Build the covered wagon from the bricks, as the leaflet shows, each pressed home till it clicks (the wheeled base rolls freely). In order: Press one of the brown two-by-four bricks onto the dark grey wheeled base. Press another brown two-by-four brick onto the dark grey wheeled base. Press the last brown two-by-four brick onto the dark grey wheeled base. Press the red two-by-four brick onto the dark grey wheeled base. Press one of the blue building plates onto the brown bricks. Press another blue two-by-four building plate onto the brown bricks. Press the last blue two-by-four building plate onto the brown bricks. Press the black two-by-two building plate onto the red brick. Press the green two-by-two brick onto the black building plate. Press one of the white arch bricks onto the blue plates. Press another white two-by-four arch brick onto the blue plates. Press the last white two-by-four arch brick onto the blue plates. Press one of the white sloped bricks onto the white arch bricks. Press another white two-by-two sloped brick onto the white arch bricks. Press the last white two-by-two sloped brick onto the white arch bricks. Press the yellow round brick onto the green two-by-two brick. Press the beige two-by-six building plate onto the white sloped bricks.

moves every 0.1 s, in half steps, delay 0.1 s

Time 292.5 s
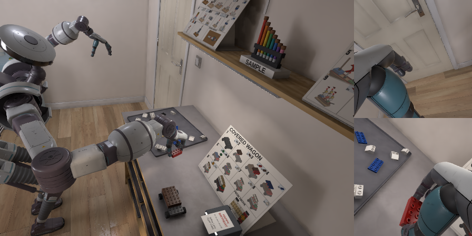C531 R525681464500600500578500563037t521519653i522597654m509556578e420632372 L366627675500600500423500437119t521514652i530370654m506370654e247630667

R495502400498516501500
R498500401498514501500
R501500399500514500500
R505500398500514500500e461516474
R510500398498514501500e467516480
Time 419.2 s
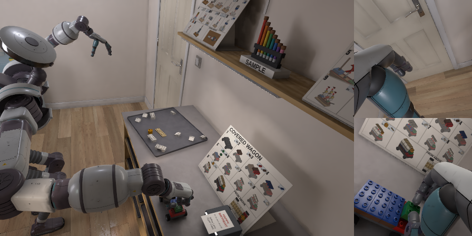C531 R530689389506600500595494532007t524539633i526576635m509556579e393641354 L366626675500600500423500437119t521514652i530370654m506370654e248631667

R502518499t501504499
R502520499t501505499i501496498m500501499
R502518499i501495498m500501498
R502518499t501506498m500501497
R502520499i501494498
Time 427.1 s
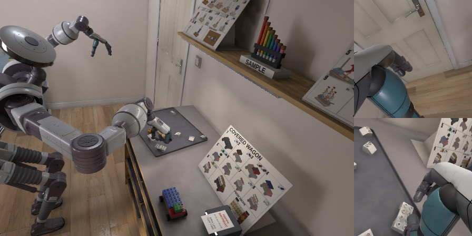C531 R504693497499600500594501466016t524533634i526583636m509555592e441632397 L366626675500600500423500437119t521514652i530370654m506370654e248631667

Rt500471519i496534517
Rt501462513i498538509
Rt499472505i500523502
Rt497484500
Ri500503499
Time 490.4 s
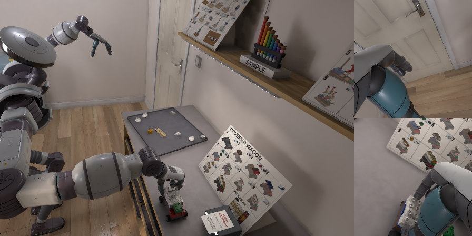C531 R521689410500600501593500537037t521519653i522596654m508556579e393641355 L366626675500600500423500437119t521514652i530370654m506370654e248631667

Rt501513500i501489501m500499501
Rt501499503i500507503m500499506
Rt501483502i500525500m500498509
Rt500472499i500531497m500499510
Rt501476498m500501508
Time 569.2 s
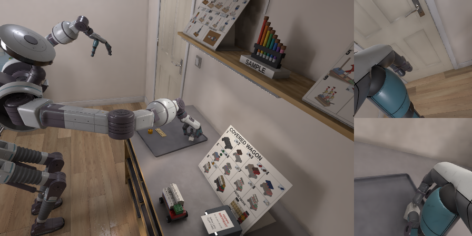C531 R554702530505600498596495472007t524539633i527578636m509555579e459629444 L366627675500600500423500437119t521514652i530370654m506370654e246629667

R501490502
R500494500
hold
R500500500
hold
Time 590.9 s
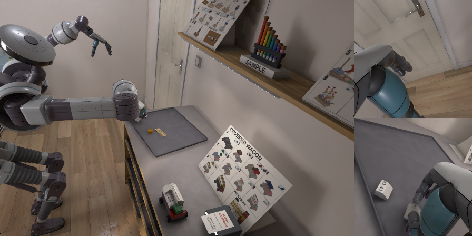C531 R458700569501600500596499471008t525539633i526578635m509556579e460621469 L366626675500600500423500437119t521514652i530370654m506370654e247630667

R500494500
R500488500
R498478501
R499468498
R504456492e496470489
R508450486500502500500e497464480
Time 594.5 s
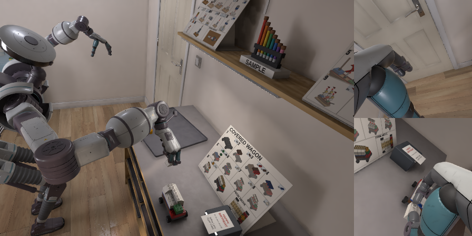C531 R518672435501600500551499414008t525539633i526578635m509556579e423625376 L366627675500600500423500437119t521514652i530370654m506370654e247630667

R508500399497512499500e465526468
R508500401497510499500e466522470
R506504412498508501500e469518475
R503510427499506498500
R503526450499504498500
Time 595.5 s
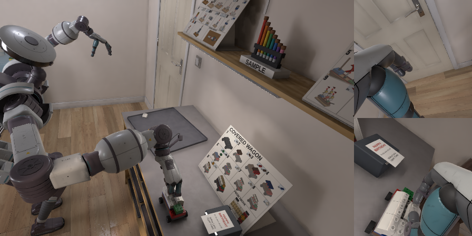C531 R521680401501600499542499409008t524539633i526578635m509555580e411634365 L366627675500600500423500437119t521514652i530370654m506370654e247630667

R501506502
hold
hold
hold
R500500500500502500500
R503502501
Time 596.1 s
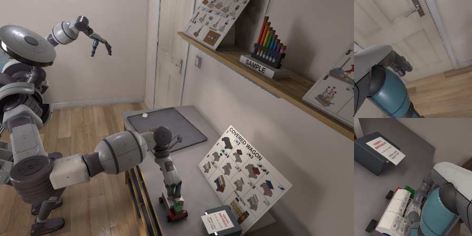C531 R521682401502600499541499409007t524539633i526578635m509554583e410634365 L366626675500600500423500437119t521514652i530370654m506370654e247630667

R503504501502500499500
R503506501501500497500
R501504502
R501502504501502497500
hold
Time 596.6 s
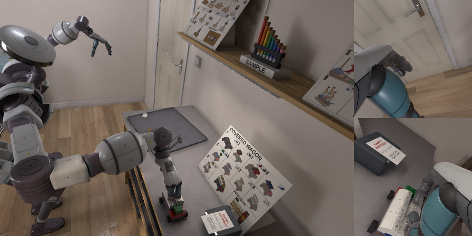C531 R521683401503600500541499409007t524539633i526578635m509554583e411635365 L366626675500600500423500437119t521514652i530370654m506370654e247630667

R501502502
R500502500
hold
hold
hold
R500500500502498499500
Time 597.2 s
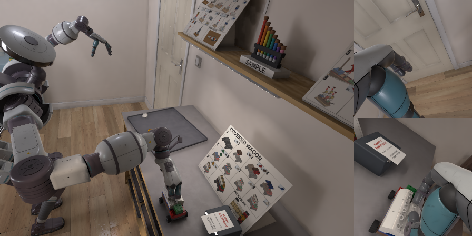C531 R521683401504600500540499408007t524539633i526578635m509554583e411635365 L366626675500600500423500437119t521514652i530370654m506370654e247630667

hold
R500502500
hold
R500504500
R500504500
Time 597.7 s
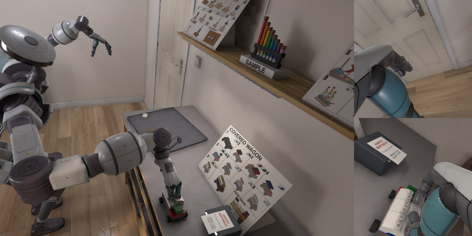C531 R521683401504600501541499409007t524539633i526578635m509554583e410635364 L366626675500600500423500437119t521514652i530370654m506370654e247630667

R500504500
hold
R501504502
R501506502
R500500500t500503499
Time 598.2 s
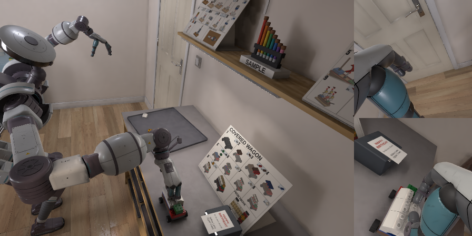C531 R521684402504600501541499409008t524539633i526578635m509554583e410635364 L366626675500600500423500437119t521514652i530370654m506370654e247630667

Rt500504499i500497500
Rm500501499
hold
hold
hold
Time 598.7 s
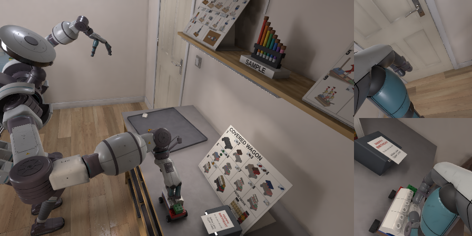C531 R521684402504600501541499409007t524539633i526578636m509555582e410635364 L366626675500600500423500437119t521514652i530370654m506370654e247630667

hold
R503498501
R503496501
hold
hold
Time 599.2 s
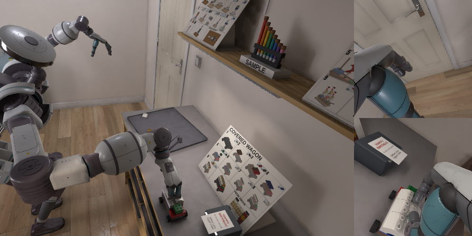C531 R522683402504600501541499409007t524539633i526578636m509555582e410635365 L366627675500600500423500437119t521514652i530370654m506370654e247630667

hold
hold
R501500502
hold
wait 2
R500500500499500498500
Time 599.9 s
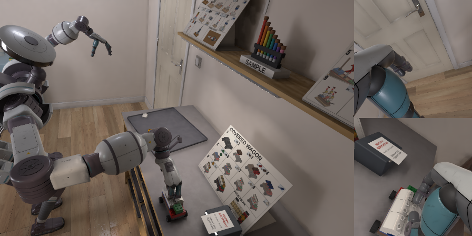C531 R522683402504600501541499409007t524539633i526578636m509555582e411635365 L366626675500600500423500437119t521514652i530370654m506370654e247630667

R497500499502500493500
R496500500502500493500
R497502499
R500504500
R500506500
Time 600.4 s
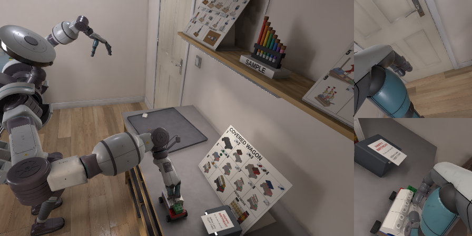C531 R521683402508600502541498409007t524539633i526578636m509555582e409636364 L366626675500600500423500437119t521514652i530370654m506370654e247630667

R500504500
R499506498t501503499i501496498m500500499
Rm500500498
R500500500t501504498i501496498m500500498
Rt501505498i501495498m500500498
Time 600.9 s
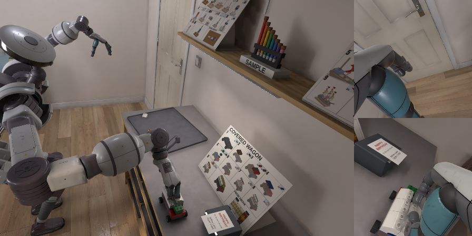C531 R521684402508600502541498409008t524539633i526578635m509555581e409636363 L366626675500600500423500437119t521514652i530370654m506370654e247630667

hold
hold
hold
hold
hold
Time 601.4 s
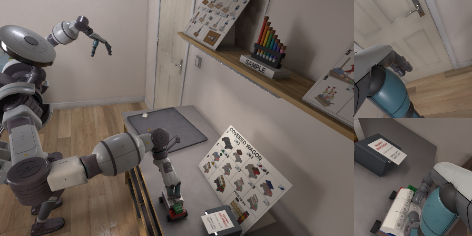C531 R521684402507600502541498409008t525539633i527578635m509555579e409636364 L366626675500600500423500437119t521514652i530370654m506370654e247630667

Rt500502499i500498499
Rt500499500i500501500
hold
Rt500499500
Rt500499500i500501500m500499503
Rm500499507
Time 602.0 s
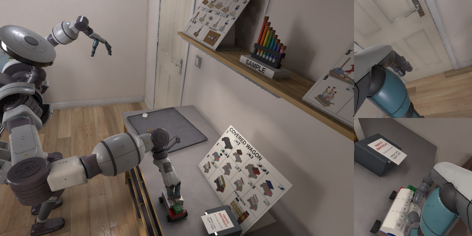C531 R521684402507600502541498409009t525538633i527579635m509555579e409636364 L366626675500600500423500437119t521514652i530370654m506370654e247630667

Rm500500507
R500498500m500500508
R500494500m500500507
R500492500
R500492500m500500503
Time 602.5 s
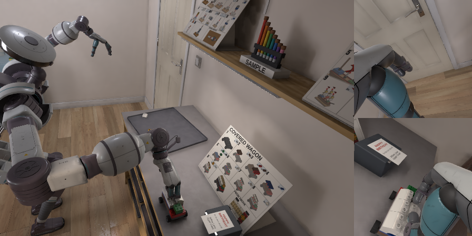C531 R521683402507600502541498409009t525537633i526579635m509554590e409636364 L366626675500600500423500437119t521514652i530370654m506370654e247630667

R500494500498500501500t500504500i500496500m500500501
R500496500493500505500t500505500i500495500
R498500501490500508500i500495500
R498502501493500509500t500503500i501495500
R498502501496500506500i501495500
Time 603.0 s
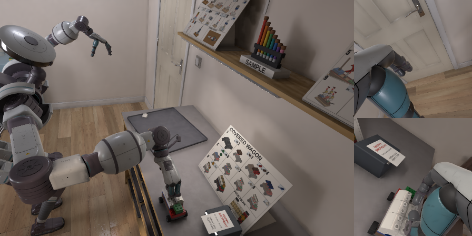C531 R521682402505600498541496409003t525542633i527575635m509554593e411635365 L366626675500600500423500437119t521514652i530370654m506370654e247630667

Rt499502500
R500500500498500501500t500503500
Rt500500499i500499499
Rt500501499i500498499m500500497
Rt500502500i499500500m500501500
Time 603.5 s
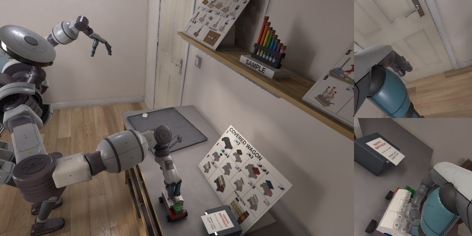C531 R521682402502600495541495409000t524545633i528570635m509554593e412634366 L366626675500600500423500437119t521514652i530370654m506370654e247630667

Rt500502500i500499500m500500499
Rm500500498
R497502499i500501500m500500501
Rt500500501
R499504498i500501501
R500504500
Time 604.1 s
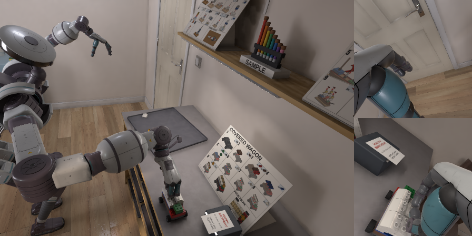C531 R520682402502600495541495409000t524546633i527570635m509555592e412634366 L366626675500600500423500437119t521514652i530370654m506370654e247630667

R500504500
hold
R500504500
hold
Ri499501500
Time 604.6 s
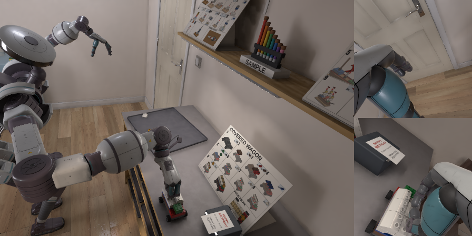C531 R520683402502600495541495409000t524546634i528570635m509555593e412634366 L366626675500600500423500437119t521514652i530370654m506370654e247630667

hold
R502502499
Rt499500500
R503504501
hold
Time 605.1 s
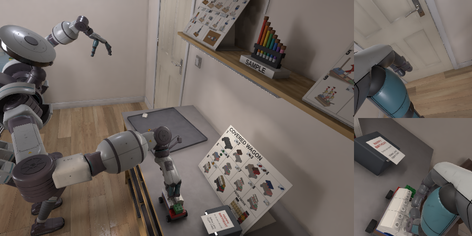C531 R521683401502600495541495409000t524546633i527570635m509555593e412634366 L366626675500600500423500437119t521514652i530370654m506370654e247630667

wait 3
Rt501500500
Ri500501501
hold
hold
Ri499501501
R500508500
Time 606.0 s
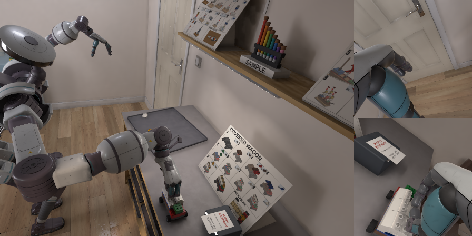C531 R521683402502600495541495409000t524547633i527570635m509555593e412634366 L366626675500600500423500437119t521514652i530370654m506370654e247630667

R500514500
R500520500
R501522497i499501502
R501522497
R499526498i499500501
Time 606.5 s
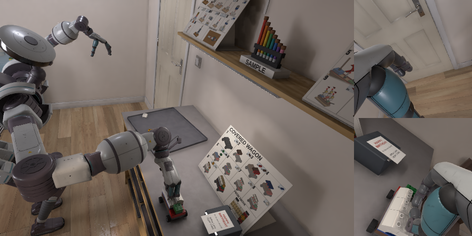C531 R521684402503600495541495409000t524547632i527570635m509555593e412634366 L366626675500600500423500437119t521514652i530370654m506370654e247630667

R499528498t500501500i500499500m500500498
R500530496m500499496
R500530496
R500530496m500500496
R500530496
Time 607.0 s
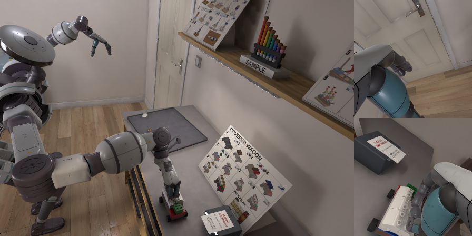C531 R520685402503600496541494409000t524548631i528569633m509554589e412635365 L366627675500600500423500437119t521514652i530370654m506370654e247630667

R500532496
hold
hold
R502534495
Rm500500499
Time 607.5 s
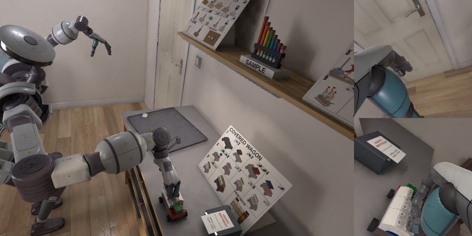C531 R520685402504600495541494409000t524548630i528568632m509555587e411635365 L366627675500600500423500437119t521514652i530370654m506370654e247630667

hold
hold
R503512497501500502500
R502514495500500504500
R500508496
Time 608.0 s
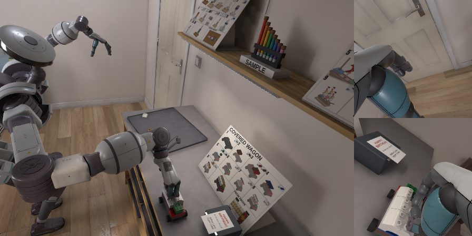C531 R520685402504600496541495409000t524548631i528568633m509555586e411635365 L366627675500600500423500437119t521514652i530370654m506370654e247630667

R499500498
R500490500t500498501i499502501m500500501
R500484500t500497501i499503501m500499504
R500486500t500496501i499504501m500500507
Rm500499504
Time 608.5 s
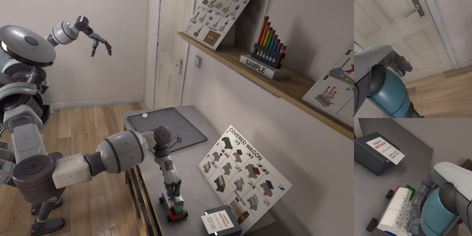C531 R520682402502600495541495409000t524546632i527571635m509554589e412635365 L366626675500600500423500437119t521514652i530370654m506370654e247630667

Rm500500503
Rm500501501
hold
R500496500
R500488500
R500476500
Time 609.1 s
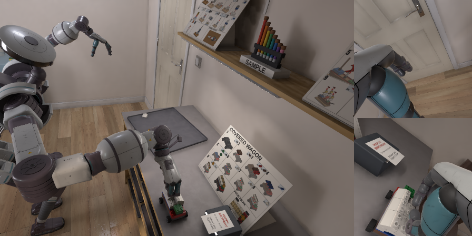C531 R520681402502600495541495409000t524544633i527573635m509555593e412634366 L366626675500600500423500437119t521514652i530370654m506370654e247630667

R500468504
R499468522500498500500
R499474543500496500500
R500486568500494500500
R501496585500494500500
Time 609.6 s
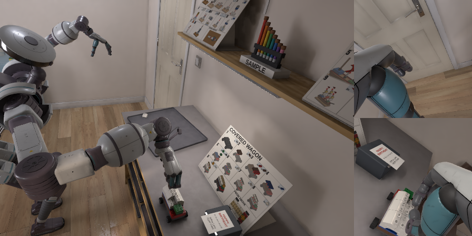C531 R520674408502600496543495410000t524544633i527573635m509555593e414633367 L366626674500600500423500437119t521514652i530370654m506370654e247630667

R503502595501492502500e539476537
R503502601501490502500t500498500i500502500
R504500603500488500500
R501504602500488500500
R499504603502486499500t500497500i499503500e540480545
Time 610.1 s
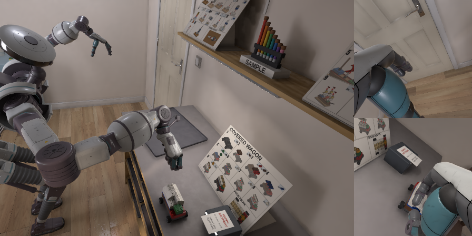C531 R521674434503600495550495414002t524542633i527575635m509555593e424628376 L366626675500600500423500437119t521514652i530370654m506370654e247630667

R496506604503486501500t500498500i499501500e537478544
R489504604501486502500t500495500i499504500e539482548
R486504605501484502500e536486546
R483506604502484499500e534486547
R480508601502484499500t500499500i500501500e532486546
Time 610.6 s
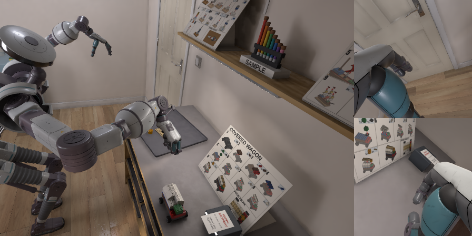C531 R518676462502600496562495421009t524537633i526579635m509555593e435623389 L366627675500600500423500437119t521514652i530370654m506370654e247630667

R475508599503484501500e531486548
R471508600501482502500 Le500500500
R468508599501482502500
R468506597503482501500
R464512594503484501500
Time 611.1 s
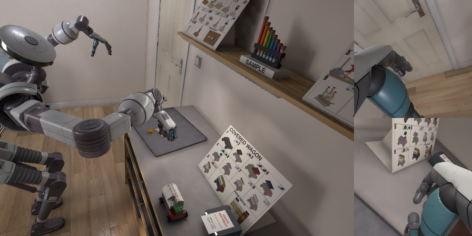C531 R511678489503600497573496432010t524537633i526580635m509555593e443618402 L366626675500600500423500437119t521514652i530370654m506370654e247630667

R466508598502484499500
R463510597501482502500e526492559
R462510593501482502500e523490557 Le500500500
R460508594501482502500e524494559
R459508596502484499500e524494566 Le496494500
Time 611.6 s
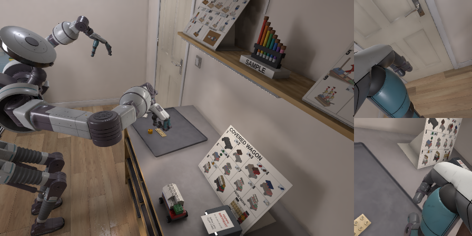C531 R501680515502600498583497445010t524537633i526580635m509555593e451618418 L367626675500600500423500437119t521514652i530370654m506370654e248631667

R456516595503484501500e522496571
R456518595501484502500e520500572
R459506598502484499500e518496572 Le500498500
R456510595501484502500e516498577
R455508593501484502500e514496578 Le497496499
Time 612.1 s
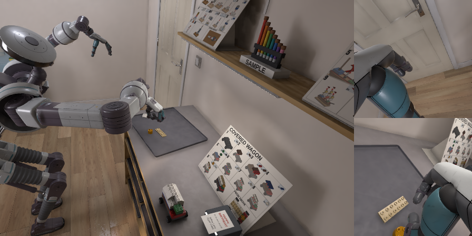C531 R490683541503600499591497458010t524537633i526580635m509555593e456616437 L367626675500600500423500437119t521514652i530370654m506370654e247631667

R455510593501486502500e511502577
R456504595502486499500e508498580
R455516591500486500500e506504581
R458510594502488499500e503504582
R458514594503490501500e499506585
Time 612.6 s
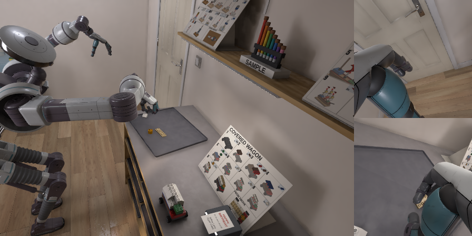C531 R478686566502600499595498470010t524537633i526580635m509555593e459616459 L366627675500600500423500437119t521514652i530370654m506370654e247631667

R462514587503490501500e497506578
R466520574500492500500e496512570
R474532552500494500500e497516550
R483546534502494499500e499522532
R495544515 Le497496499
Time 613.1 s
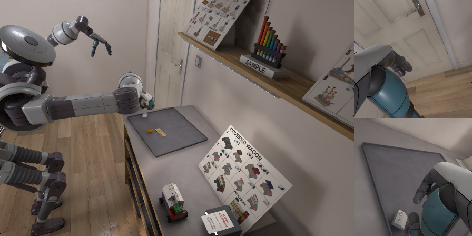C531 R469692585501600499597498477010t524537633i526580635m509555593e458619479 L366627675500600500423500437119t521514652i530370654m506370654e247631667

R501536502
R502520499
R499516498
hold
hold
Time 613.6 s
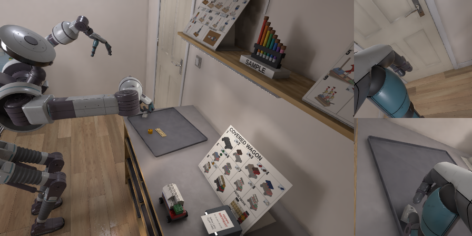C531 R469700586502600500598498478010t524537633i526580635m509555593e459623481 L366627675500600500423500437119t521514652i530370654m506370654e247630667

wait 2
R501500502
R501502502
R499504503
R498506501
R500506500
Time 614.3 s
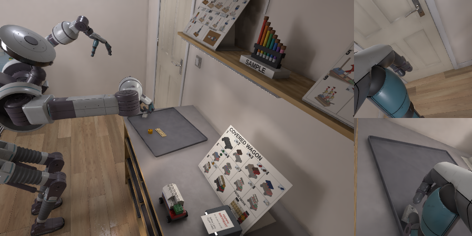C531 R469700587502600500598498478010t524537633i526580635m509555593e459623482 L366627675500600500423500437119t521514652i530370654m506370654e247630667

R501504502
R501504502
hold
hold
R498502501
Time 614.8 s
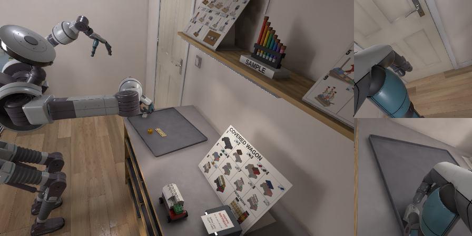C531 R469701587502600500598498478010t524537633i526580635m509555593e459624482 L366627675500600500423500437119t521514652i530370654m506370654e247630667

R498504501
R499506498
hold
R502504499
R500504500
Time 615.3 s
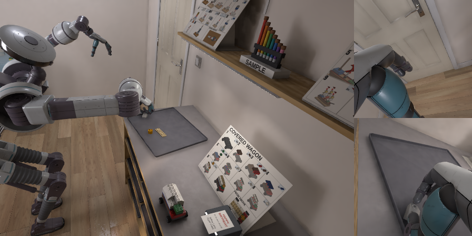C531 R468702587502600500598498478010t524537633i526580635m509555593e459624482 L366626675500600500423500437119t521514652i530370654m506370654e247630667

R500504500
R500504500
R501504502
R499504503
R500504500
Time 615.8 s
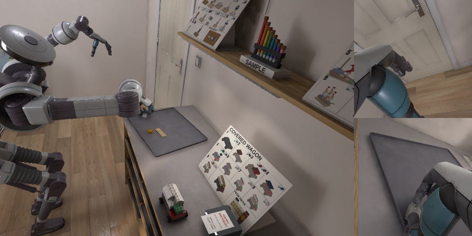C531 R469703587502600500598498478010t524537633i526580635m509555593e459625482 L366626675500600500423500437119t521514652i530370654m506370654e247630667

hold
R500500500
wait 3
Rt501500501
Rt500500501
hold
R499498498
R499494498
R497494499
R497498499
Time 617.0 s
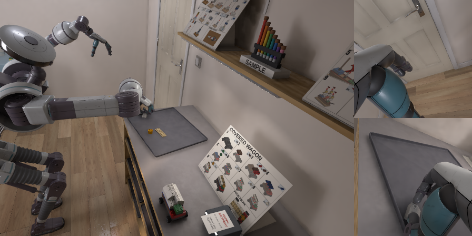C531 R468702587502600500598498478010t524537634i526580635m509555593e459625482 L366627675500600500423500437119t521514652i530370654m506370654e247630667

R497502499
hold
R500502500
hold
hold
hold
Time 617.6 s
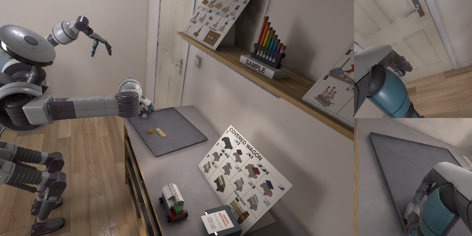C531 R468702587502600500598498478010t524537634i526580635m509555593e459625482 L366626675500600500423500437119t521514652i530370654m506370654e247630667

Rt500503500i500496500
Rt500505500i500495500
Ri501495500
Rt500500499i500499499
Rt501502498i501496498m500500498
Rt501505497i501494497m500499496
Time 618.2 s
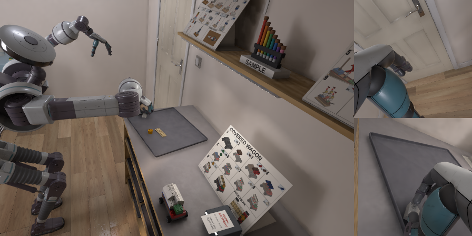C531 R468702587502600500598498478008t524538634i526577636m509555593e459625482 L366626675500600500423500437119t521514652i530370654m506370654e247630667

R500502500t501507497i501493497
R500502500t500508497m500500496
R500504500t501508497m500500496
Rm500500496
R500502500m500500496
